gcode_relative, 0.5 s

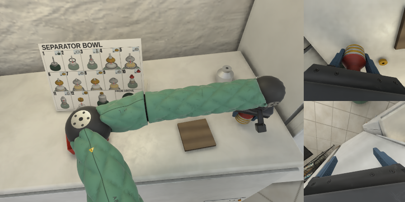R 692 -263 239, 0 0 -100, 0 100 0, 110. L 734 142 53, 26 -2 -97, 9 100 0, 58. Camera 285 348 662, 59 21 -78, 24 -97 -8

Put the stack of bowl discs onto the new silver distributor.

T1 G91 G1 X0.3 Y0.0 Z-0.2
T2 G91 G1 X1.0 Y0.3 Z23.6 A0.0 B0.0 C0.0 S47.6
